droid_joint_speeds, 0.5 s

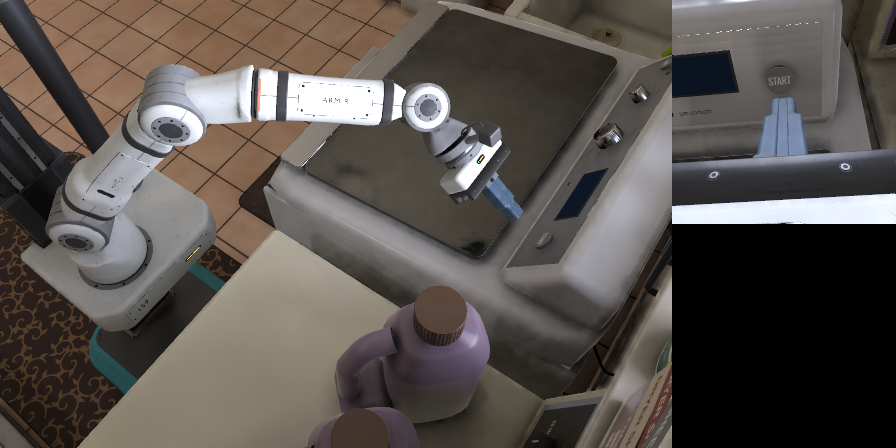R joints -37 38 63 -45 43 62, 752 394 189, 79 0 -61, 0 -100 0, 0. Torso joints 410. Camera 880 -138 991, -37 37 -85, 80 60 -8

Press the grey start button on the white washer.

[0.05, 0.19, -0.24, 0.06, 0.00, -0.10, 1.00, 0.000]
